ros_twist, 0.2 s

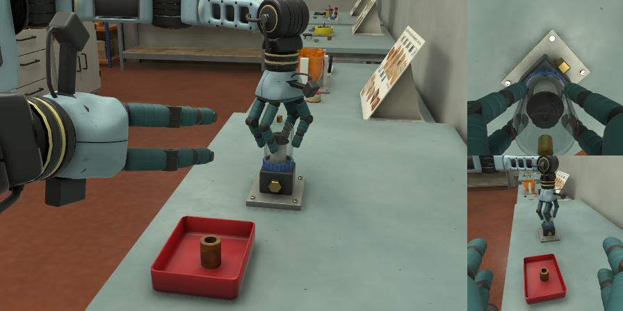R 573 -168 263, -2 97 -24, 100 2 -1, 112, tips 19 -66 131, 19 66 131, -19 66 131, -19 -66 131. L 576 277 109, 0 0 -100, -56 -83 0, 35, tips 19 26 130, 19 -25 130, -19 -26 130, -19 26 130. Base. Camera 834 -560 410, -36 86 -35, 92 38 0

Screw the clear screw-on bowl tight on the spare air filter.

right_twist: {linear: {x: 0.000, y: 0.000, z: 0.000}, angular: {x: 0.00, y: 0.00, z: 0.00}}
right_gripper: {position: 0.112}
right_thumb: {thumb_x: 0.000, thumb_y: 0.000, thumb_z: 0.000}
right_index: {index_x: 0.000, index_y: 0.000, index_z: 0.000}
right_middle: {middle_x: 0.000, middle_y: 0.000, middle_z: 0.000}
right_ring: {ring_x: 0.000, ring_y: 0.000, ring_z: 0.000}
left_twist: {linear: {x: 0.000, y: 0.000, z: 0.000}, angular: {x: -0.01, y: 0.00, z: -0.72}}
left_gripper: {position: 0.020}
left_thumb: {thumb_x: 0.000, thumb_y: 0.000, thumb_z: 0.000}
left_index: {index_x: 0.000, index_y: 0.000, index_z: 0.000}
left_middle: {middle_x: 0.000, middle_y: 0.000, middle_z: 0.000}
left_ring: {ring_x: 0.000, ring_y: 0.000, ring_z: 0.000}
cmd_vel: {linear: {x: 0.000, y: 0.000}, angular: {z: 0.00}}
